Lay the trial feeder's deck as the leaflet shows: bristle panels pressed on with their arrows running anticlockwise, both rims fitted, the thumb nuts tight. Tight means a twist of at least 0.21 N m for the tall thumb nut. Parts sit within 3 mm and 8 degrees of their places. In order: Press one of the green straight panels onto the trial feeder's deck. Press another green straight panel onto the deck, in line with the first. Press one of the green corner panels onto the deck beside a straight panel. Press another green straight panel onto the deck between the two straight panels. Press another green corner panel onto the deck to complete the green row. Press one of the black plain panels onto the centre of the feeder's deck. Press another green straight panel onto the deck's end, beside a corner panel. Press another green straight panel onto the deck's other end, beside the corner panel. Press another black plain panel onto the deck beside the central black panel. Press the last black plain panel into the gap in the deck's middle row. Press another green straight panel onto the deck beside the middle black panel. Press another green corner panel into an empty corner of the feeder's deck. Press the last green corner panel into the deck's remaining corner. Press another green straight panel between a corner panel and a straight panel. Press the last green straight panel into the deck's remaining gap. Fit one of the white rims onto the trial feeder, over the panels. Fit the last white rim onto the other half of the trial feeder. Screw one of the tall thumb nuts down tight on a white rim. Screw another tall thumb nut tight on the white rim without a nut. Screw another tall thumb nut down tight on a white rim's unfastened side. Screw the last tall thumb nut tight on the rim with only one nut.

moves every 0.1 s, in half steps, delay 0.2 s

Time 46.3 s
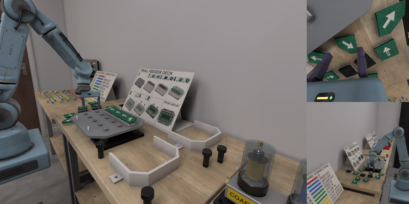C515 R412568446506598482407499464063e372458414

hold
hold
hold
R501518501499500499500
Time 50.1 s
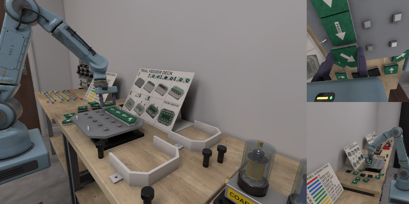C515 R441560436513598484425499434054e380459411

R500528500
R500532500
R500528500
R500524500
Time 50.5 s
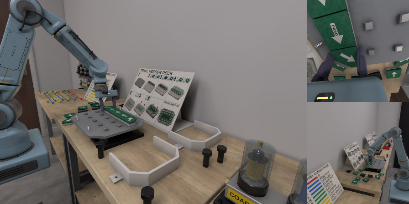C515 R441564436514598485425500434054e382460412

R500510500
R500496500
R500492500
hold
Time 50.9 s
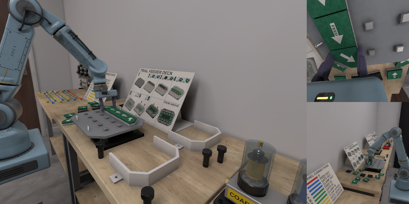C515 R441564436515598485425501434054e382460412

hold
R500492500499498504510
R500492500499498504506
R501496501499500501500
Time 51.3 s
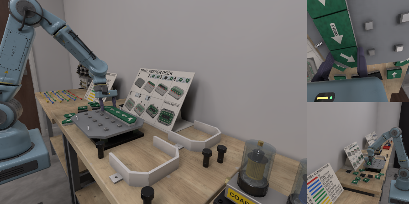C515 R441564436514598485425500434054e382460412

hold
R500500500
R500496500
R499488501
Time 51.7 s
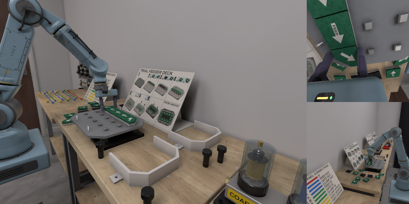C515 R441563436513598484425499434060e382460412

R496474504
R490462513501500501500
R468460539504502504500
R450468569508502506503
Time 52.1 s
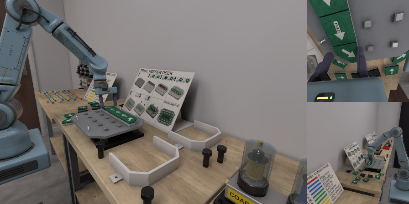C515 R440559436513598484425499434060e380459411

R437488584511502509500
R434512587511504509500
R434532587511504509500
R438542583510502507500
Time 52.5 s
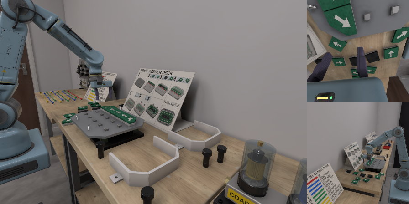C515 R429554451508599491424500435063e374458411

R441552577510502507500
R447560569510502507500
R465554545507502504500
R483542525503502503500
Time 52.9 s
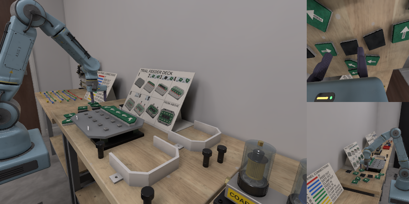C515 R415564469502600498423500436063e377460419

R493524510
hold
hold
hold
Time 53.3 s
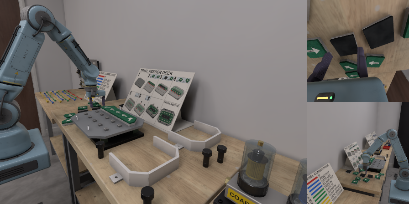C515 R411572474500600500422500437063e382463425

R500516500500498500500
R501532501
R501532501500498500500
R500522500
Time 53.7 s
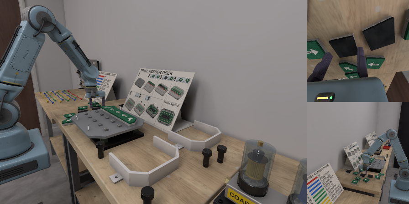C515 R411574474500600500423500436063e382463426

R500512500
R500506500500500500460
R500502500500500500460
R501500501500500500460
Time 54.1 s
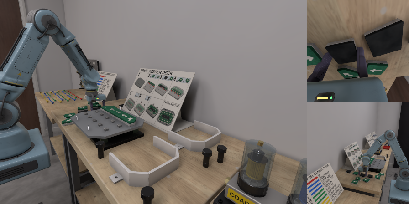C515 R412578475500600500423500436063e385465429

R501500501500500500460
R501500501500500500490
R500500500500500500490
R500500500500500500490
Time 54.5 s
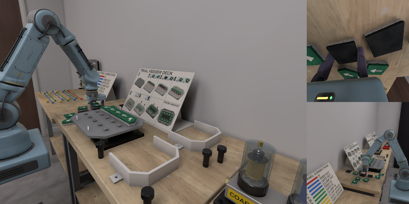C515 R412578475500600500423500436054e385466429

hold
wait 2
R501478499
R503452494500504500500
R513426479500516500500
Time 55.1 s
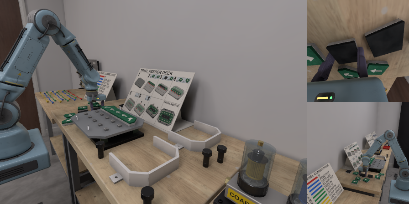C515 R412578475500600500423500436054e385466429

R525412462500530500500
R536416443501546501500
R545434429500558500500
R554454417500564500500
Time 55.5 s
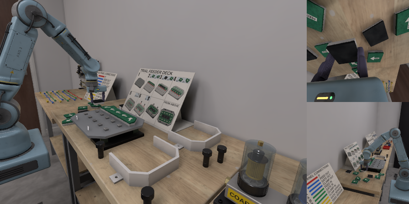C515 R416561468500600500414501449054e378460420

R554470414500566500500
R555482410500570500500
R555492410500570500500
R554500412499568501500
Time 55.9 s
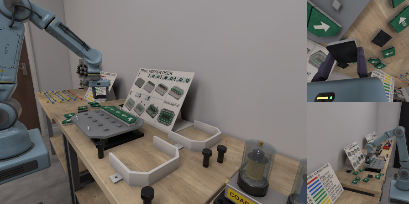C515 R427552450500600501400500497054e372457410

R556506412499570501500
R555514413500568500500
R552518416500564500500
R541522436500550500500
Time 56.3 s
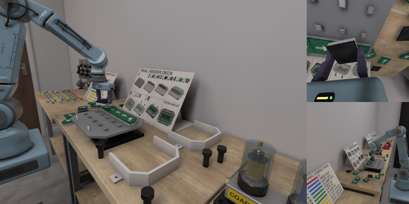C515 R441553428500600502416499555054e376457406

R525522459499532499500
R512514480499516499500
R503504494
hold
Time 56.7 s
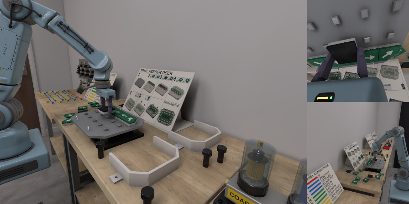C515 R447557418501600502434499575054e381459405

hold
R499506499499500501500
R500512497
R501518499499500501500
R500520500
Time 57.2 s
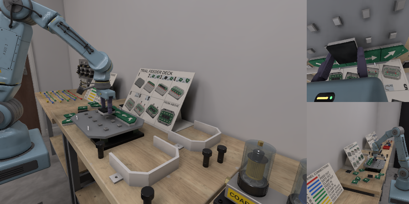C515 R447557418501600501434500575054e382459406

R500520500
R500522500
R500528500
R499532501
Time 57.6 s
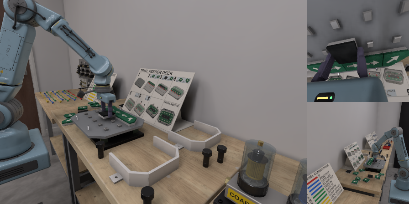C515 R447562417500600501434499575054e384460406

R500528500
R500524500
R500510500
R499496501
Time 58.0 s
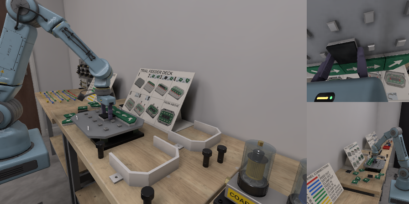C515 R447564417502600499434502575054e386460407

R499494501
hold
R500492500
hold
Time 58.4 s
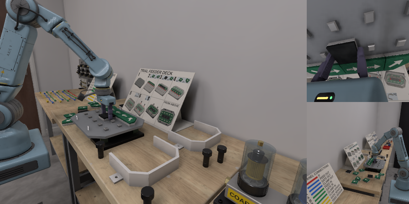C515 R447564417501600499434501575054e385461407

R500494500501500501510
R500494500501500501506
hold
R499498499
hold
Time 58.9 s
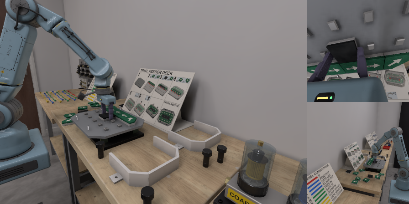C515 R447563418501600500434501575060e385460407

R499496501
R499488504
R497474511
R494460523500502500500
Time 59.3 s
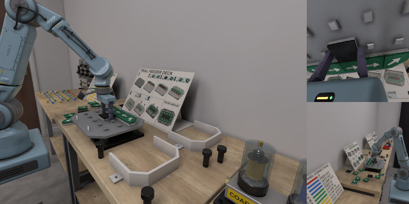C515 R447562418500600500434500575060e385460407

R489456558500504500500
R483458595500504500503
R479474613499506501500
R477488617499506501500
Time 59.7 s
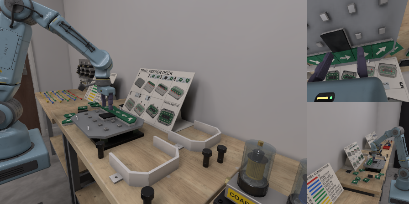C515 R445554427500600500436500577060e380459407

R479500619501506501500
R477508620500506500500
R476514618500506500500
R477520617500506500500
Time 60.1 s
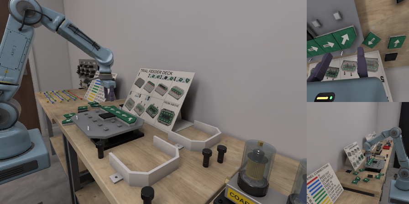C515 R440552453500600500440500580063e380460415

R479528616500506500500
R479538613500504500500
R480548606500504500500
R480558597501506501500
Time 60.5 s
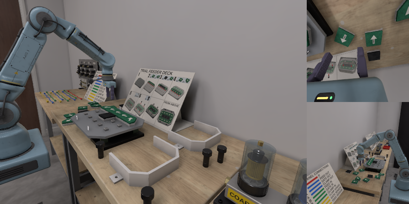C515 R434558482500600499443501582063e385467432

R486558566
R492550532501502499500
R498528510
hold
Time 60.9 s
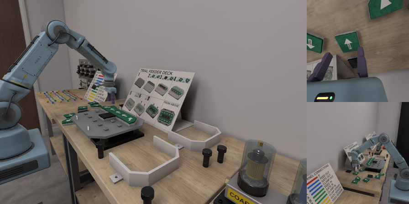C515 R431569496499600499446500584063e388473443

hold
hold
R501518499
R501536499
R501536499
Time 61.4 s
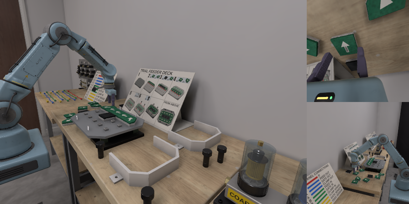C515 R431571497500600500446500584063e389475445

R501524499
R500512500
R500504500500500500460
R500500500500500500460
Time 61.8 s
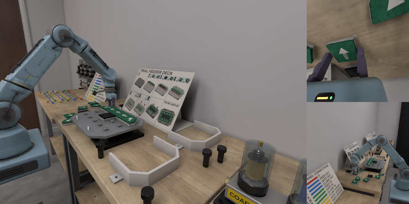C515 R432578497500600500446500584063e391477447

R501500499500500500460
R501500499500500500460
R501500499500500500490
R500500500500500500490
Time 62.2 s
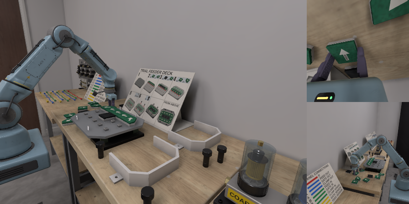C515 R432578497500600500446500584055e391477447

R500500500500500500490
hold
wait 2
R499476493
R499448482500498500500
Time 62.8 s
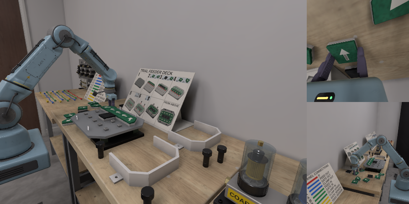C515 R432578497500600500446500584054e391477447

R498428452500496500500
R497422419500494500500
R494428394500492500500
R493442384499492501500
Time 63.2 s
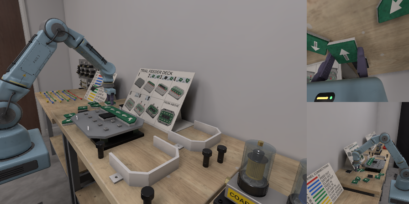C515 R431564486500600500444500583054e386469436

R495458380499492501500
R495468377499490501500
R493482373499490501500
R495496380497492500500
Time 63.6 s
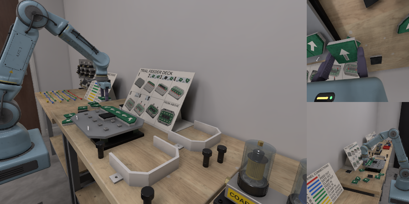C515 R430555464500600500439500579054e379461422

R496514409499494499500
R497524442500496500500
R499520473
hold
